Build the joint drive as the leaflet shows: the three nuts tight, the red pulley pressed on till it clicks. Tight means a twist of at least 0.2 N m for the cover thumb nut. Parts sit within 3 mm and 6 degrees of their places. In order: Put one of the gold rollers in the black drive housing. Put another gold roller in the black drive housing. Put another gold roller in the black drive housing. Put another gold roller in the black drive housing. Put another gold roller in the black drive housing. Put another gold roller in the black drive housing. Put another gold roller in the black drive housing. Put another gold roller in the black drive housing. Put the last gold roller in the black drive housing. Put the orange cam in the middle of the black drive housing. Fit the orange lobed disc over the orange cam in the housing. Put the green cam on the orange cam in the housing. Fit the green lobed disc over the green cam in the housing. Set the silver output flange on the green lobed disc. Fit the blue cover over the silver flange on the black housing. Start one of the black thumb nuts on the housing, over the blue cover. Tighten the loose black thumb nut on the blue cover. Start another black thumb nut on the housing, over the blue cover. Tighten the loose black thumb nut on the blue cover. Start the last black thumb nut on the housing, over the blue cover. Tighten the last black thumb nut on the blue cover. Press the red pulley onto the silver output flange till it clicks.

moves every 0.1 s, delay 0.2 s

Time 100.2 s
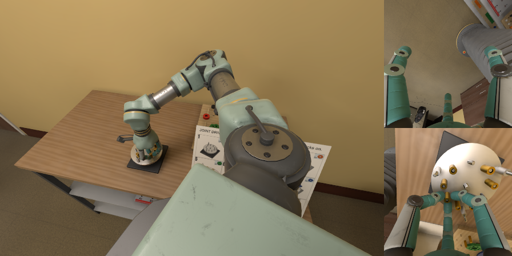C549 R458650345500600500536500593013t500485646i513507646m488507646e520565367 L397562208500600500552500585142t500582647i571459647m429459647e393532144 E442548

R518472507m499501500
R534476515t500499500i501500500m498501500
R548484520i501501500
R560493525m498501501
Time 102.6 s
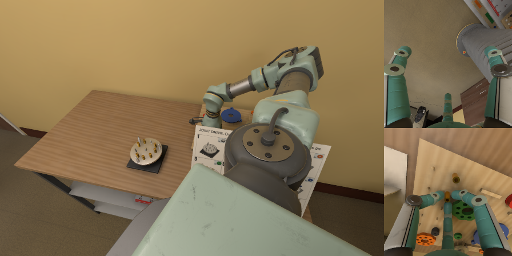C549 R524658376500600500536500593018t500483646i515508647m485508647e577557354 L397562208500600500552500585142t500582647i571459647m429459647e392532144 E442548

hold
hold
R500498498
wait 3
Rt500504500i495497499m504498500
hold
Rt500504501i495498500m505497500
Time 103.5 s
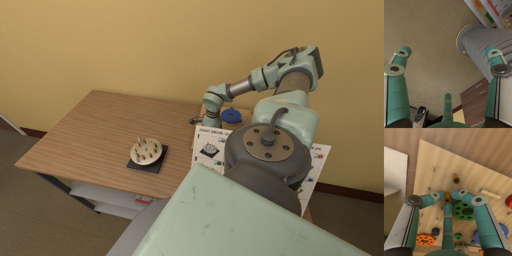C549 R524658376500600500536500593016t500484646i514508647m486508647e577557354 L397562208500600500552500585142t500582647i571459647m429459647e392532144 E442548

Rt500504500i496498500m505497500
Rt500501499i499500499m501499499
Rt500504497i494497496m506497496
Rt500507496i490494494m510494494
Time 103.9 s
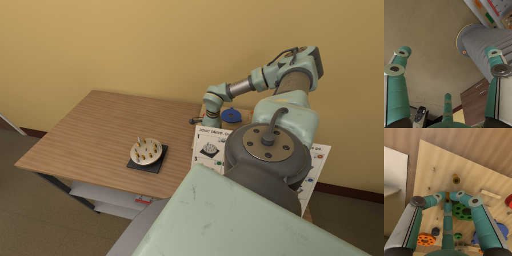C549 R524658376500600500536500593009t500487647i510506647m489506648e577557354 L397562208500600500552500585142t500582647i571459647m429459647e392532144 E442548

Rt500509496i488493493m512493493
R500495499t500509496m512493493
R500488499
R499478498
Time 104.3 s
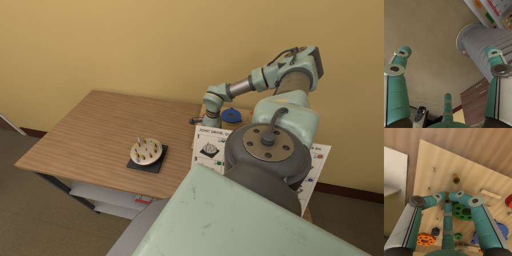C549 R524658376500600500536500593006t500488646i509505646m490506646e577557354 L397562208500600500552500585142t500582647i571459647m429459647e392532144 E442548

R497468498
R489461496
R476457494
R459462491
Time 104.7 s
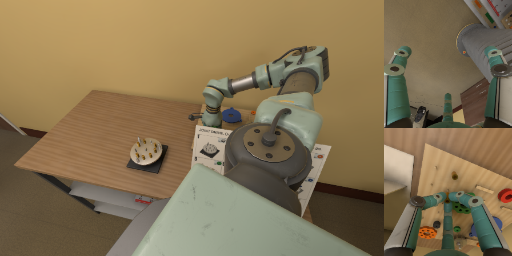C549 R522648375500600500536500593006t500488646i509505646m490506646e580556352 L397562208500600500552500585142t500582647i571459647m429459647e392532144 E442548

R442474489
R431486488
R427494487e436502531
R427498486e430500528
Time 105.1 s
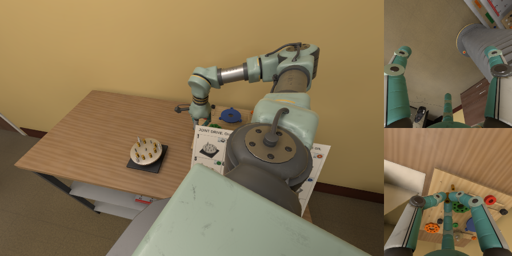C549 R503637372500600500536500593006t500488646i509505646m490506646e569556359 L396562208500600500552500585142t500582647i571459647m429459647e392532144 E442548

R427498485
R430499485
R434499486
R442502488
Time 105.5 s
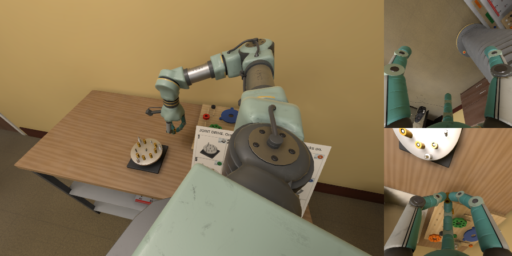C549 R477637367501600500536500593006t500488646i509505646m490506646e544556367 L397562208500600500552500586142t500582647i571459647m429459647e392532144 E442548

R452507490
R466511493
R480513496
R492511498
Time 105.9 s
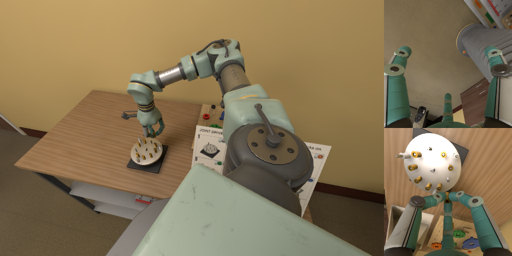C549 R458640363501600500536500593006t500488646i509505646m490506646e525558368 L397562208500600500552500585142t500582647i571459647m429459647e393532144 E442548

R499506499
hold
hold
R501499499i489495494m511492493
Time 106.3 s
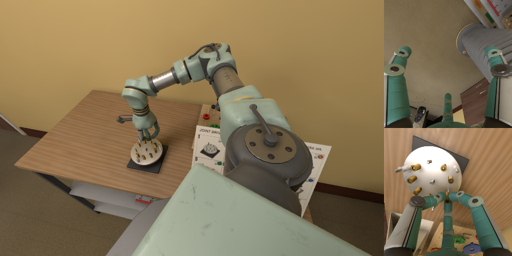C549 R455643363500600500536500593006t500488646i509505646m490506646e522560368 L397562208500600500552500585142t500582647i571459647m429459647e393532144 E442548

hold
R500500500
R501502501
R501504501
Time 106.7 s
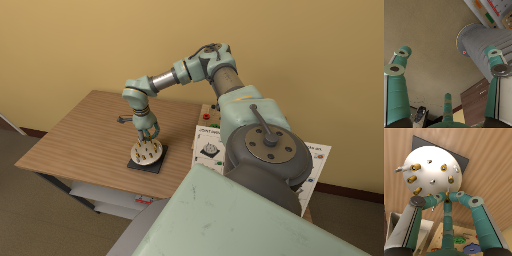C549 R455643363500600500536500593006t500488646i509505646m490505646e522560368 L397562208500600500552500585142t500582647i571459647m429459647e393532144 E442548

R501504500
R501503500
R501502500
R501501499
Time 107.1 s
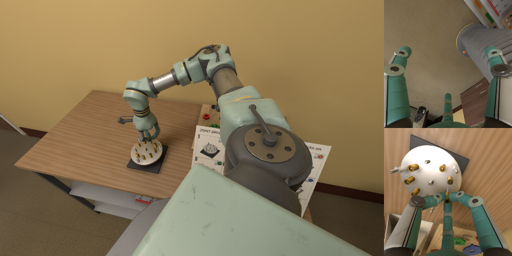C549 R455645363500600500536500593006t500488646i509505646m490505646e521561368 L397562208500600500552500585142t500582647i571459647m429459647e393532144 E442548

R501500499
hold
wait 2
R501499499
hold
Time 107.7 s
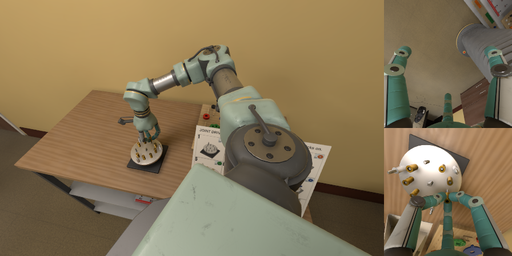C549 R455646363500600500536500593006t500488646i509505646m490505646e521562368 L397562208500600500552500585142t500582647i571459647m429459647e393532144 E442548

hold
R501507499
R501513499
R501514500
R501508500
hold
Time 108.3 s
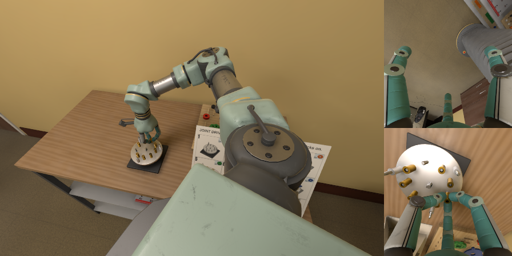C549 R455650363500600500536500593006t500488646i509505646m490505646e521564367 L397562208500600500552500585142t500582647i571459647m429459647e393532144 E442548

hold
Rt500507497i492496496m509495495
Rt500502499i497498499m503498499
Rt500499500i501500500m499500500
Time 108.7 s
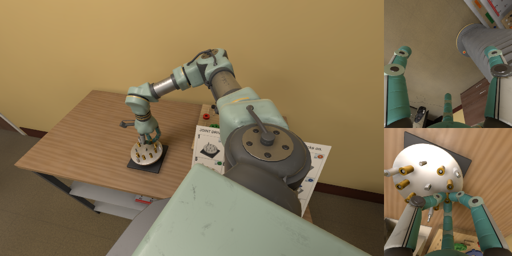C549 R455651363500600500536500593006t500488646i509505646m490505646e520564368 L397562208500600500552500585142t500582647i571459647m429459647e393532144 E442548

Rt500498500i502501500m498501500
Rt500497500i502502500m497502500
hold
hold
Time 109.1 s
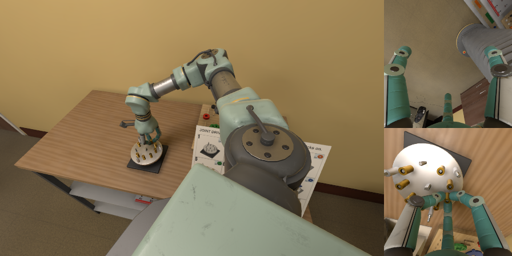C549 R455651363500600500536500593011t500485646i511506646m488506646e520564367 L397562208500600500552500585142t500582647i571459647m429459647e393532144 E442548

Ri502501500m498501500
R501497499i502501500
R501490499t500499500i502501500
R502482499
R509475501
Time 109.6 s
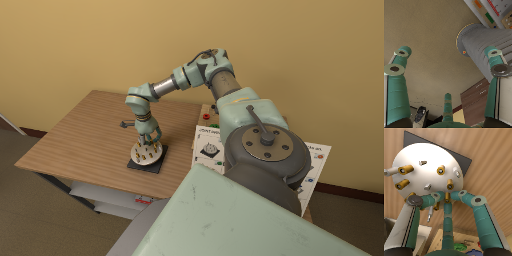C549 R456650363500600500536500593016t500484646i514508646m486508646e521564367 L397562208500600500552500585142t500582647i571459647m429459647e393532144 E442548

R519472504
R537477508
R552484511
R564492513
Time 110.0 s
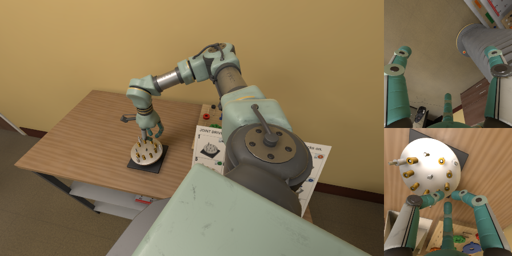C549 R462641365500600500536500593017t500483646i514508646m486508647e529559368 L397562208500600500552500585142t500582647i571459647m429459647e393532144 E442548

R568496515
R569499515
R568500515
R567504514
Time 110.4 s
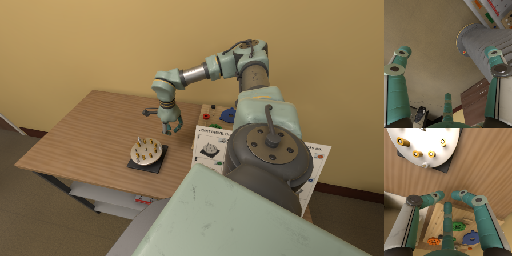C549 R485639371499600500536500593017t500483646i514508646m485508647e552557365 L397562208500600500552500585142t500582647i571459647m429459647e392532144 E442548

R563509513
R551518510
R537525507
R521527504
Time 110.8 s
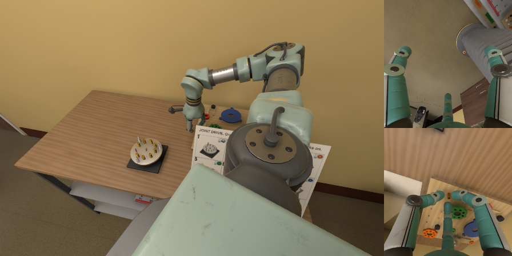C549 R508643376500600500536500593017t500483646i514508646m485508647e571556358 L397562208500600500552500585142t500582647i571459647m429459647e392532144 E442548

R510526502
R502522500
R500519499
R500515499
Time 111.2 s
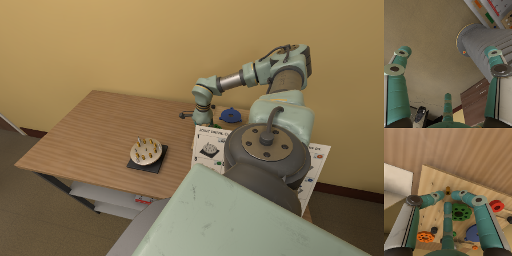C549 R514653377500600500536500593017t500483646i514508646m485508647e570557358 L397562208500600500552500585142t500582647i571459647m429459647e392532144 E442548

R501511498
hold
R501501499
hold
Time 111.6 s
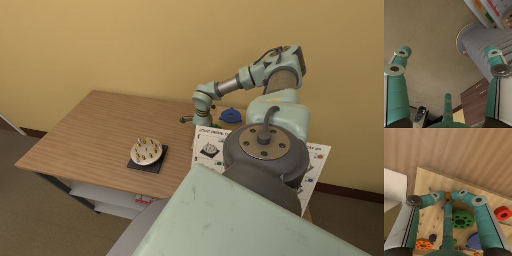C549 R514658377500600500536500593017t500483646i514508646m485508647e568558359 L397562208500600500552500585142t500582647i571459647m429459647e392532144 E442548

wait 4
R499498498
hold
hold
hold
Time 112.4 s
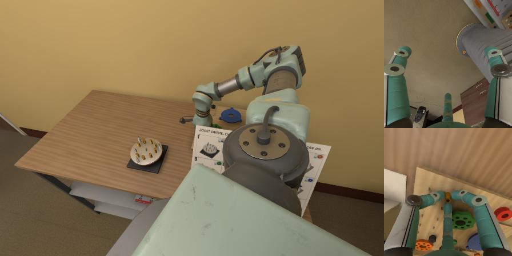C549 R514658377500600500536500593017t500483646i514508646m485508647e568558359 L397562208500600500552500585142t500582647i571459647m429459647e392532144 E442548

Rt500504500i497498500m504498500
Ri496498500
Rt500504500m504498500
Rt500504500i496498500m505497500
Rt500504500i499500500m501500500
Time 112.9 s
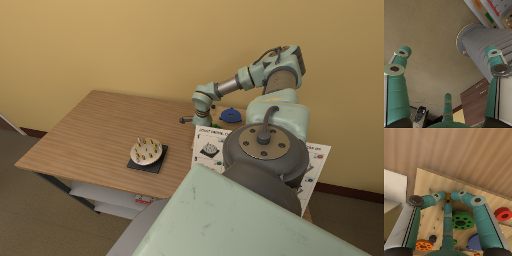C549 R513658377500600500536500593011t500486646i512507647m488507647e568558359 L397562208500600500552500585142t500582647i571459647m429459647e392532144 E442548

Rt500501499i497499498m503498498
Rt500504497i493496496m508496495
Rt500508495i488493493m512493492
R501498499t500509495i488493493m513493492
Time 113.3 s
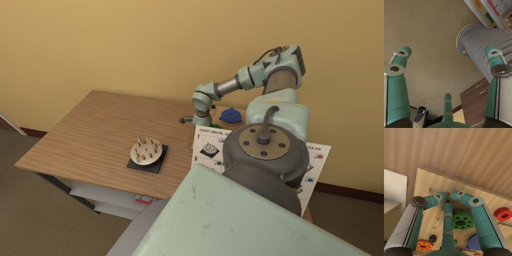C549 R513658377500600500536500593009t500488647i511506646m489506647e568558359 L397562208500600500552500585142t500582647i571459647m429459647e392532144 E442548

R501492499m512493493
R500485499t500508496
R499474498
R496466497i488495494
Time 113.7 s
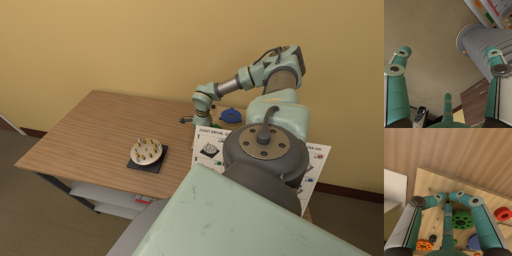C549 R513657377500600500536500593006t500489645i510505646m490506646e569558358 L397562208500600500552500585142t500582647i571459647m429459647e392532144 E442548

R486459494
R473458489
R456467484
R444478479
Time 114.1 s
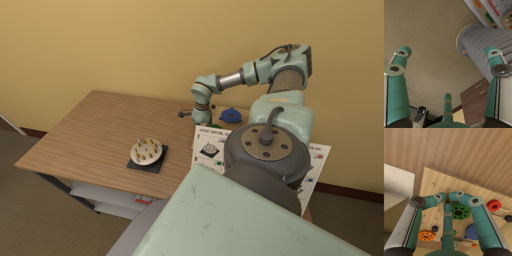C549 R510645376500600500536500593006t500489645i510505646m490506646e571556357 L397562208500600500552500585142t500582647i571459647m429459647e392532144 E442548

R436489477e444500523 Le499501501
R434495476
R434498476
R435499475
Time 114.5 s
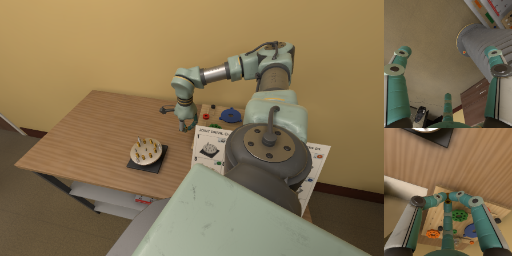C549 R490638369500600500536500593006t500489645i510505646m490506646e553556365 L397562208500600500552500586142t500582647i571459647m429459647e392532144 E442548

R435499475
R436498476
R439499477
R444501479
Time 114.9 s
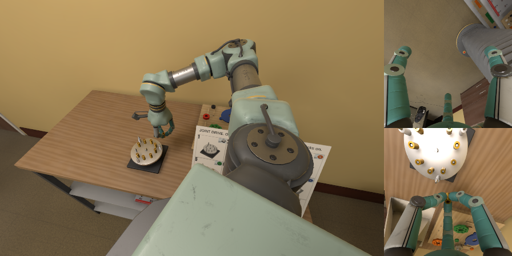C549 R465638360500600500536500593006t500489645i510505646m490506646e529558368 L397562208500600500552500585142t500582647i571459647m429459647e392533144 E442548

R453505482
R463509486
R477512491
R489513495
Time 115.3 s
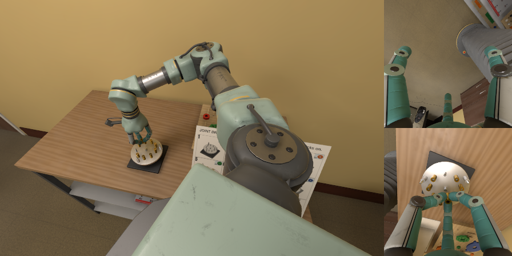C549 R445639353501600500536500593006t500489645i510505646m490506646e510560366 L397562208500600500552500585142t500582647i571459647m429459647e393533144 E442548

R497509498
Ri488496494
hold
hold
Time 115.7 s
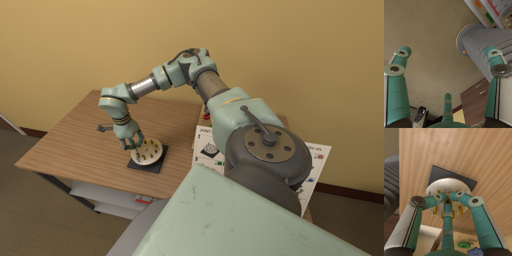C549 R441644351500600500536500593006t500489645i510505646m490506646e506563365 L397562208500600500552500585142t500582647i571459647m429459647e393533144 E442548

hold
hold
R502499500
hold
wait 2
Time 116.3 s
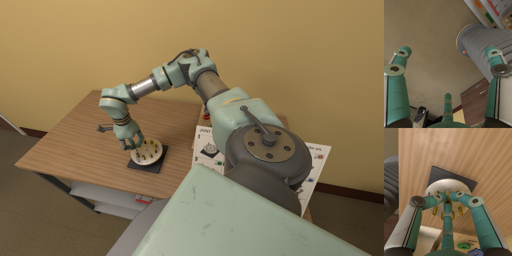C549 R441644351500600500536500593006t500489645i509505646m490506646e507563365 L397562208500600500552500585142t500582647i571459647m429459647e393533144 E442548

R501501499
R501502499
R501503499
R501503500
R501503500
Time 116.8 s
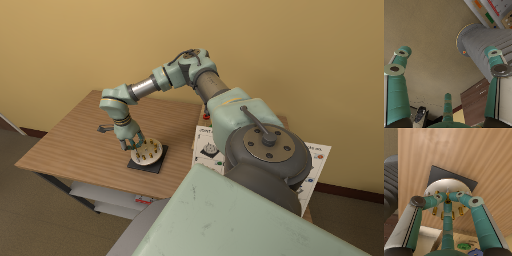C549 R441645351500600500536500593006t500489645i509505646m490506646e506564365 L397562208500600500552500585142t500582647i571459647m429459647e393533144 E442548

R501502499
R501501499
hold
hold
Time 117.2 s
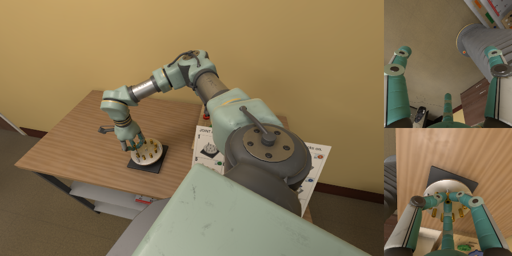C549 R441646351500600500536500593006t500489645i509505646m490506646e506564365 L397562208500600500552500585142t500582647i571459647m429459647e393533144 E442548

hold
R501506499
R501513499
R501513500
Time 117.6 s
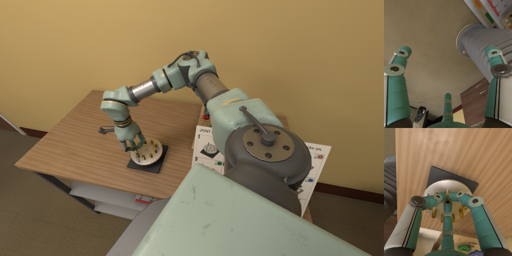C549 R441647351500600500536500593006t500489645i509505646m490506646e506565365 L397562208500600500552500585142t500582647i571459647m429459647e393533144 E442548

R501508500
hold
hold
hold
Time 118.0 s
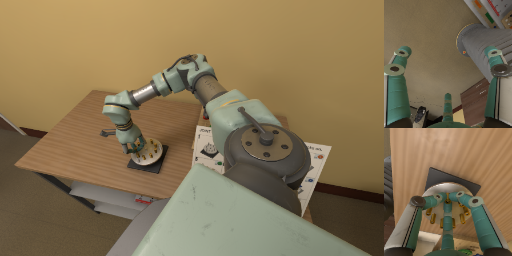C549 R441651351500600500536500593006t500489645i509505646m490505646e506567364 L397562208500600500552500585142t500582647i571459647m429459647e393533144 E442548

Rt500506498i491496495m510495495
Rt500502499i497499498m503498498
Rt500499500i501500500m499500500
Rt500498500i502501500m498501500
Rt500497500i502502500m497502500
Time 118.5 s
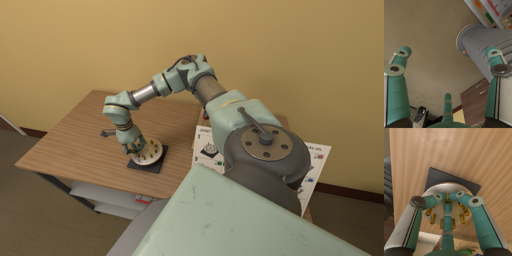C549 R440651351500600500536500593008t500488646i510506646m489506646e505567364 L397562208500600500552500585142t500582647i571459647m429459647e393533144 E442548

hold
Ri502501500
Rt500499500i502501500
R501497499t500499500i502501500
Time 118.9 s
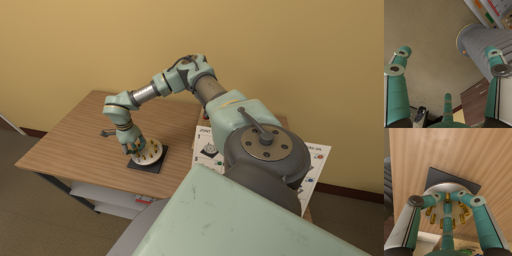C549 R441651351500600500536500593014t500485646i512507646m486508647e505567364 L397562208500600500552500585142t500582647i571459647m429459647e393533144 E442548

R501490499t500499500
R503482500500501500500
R510474503500504500500t500499500m500501500
R520472507500508500500
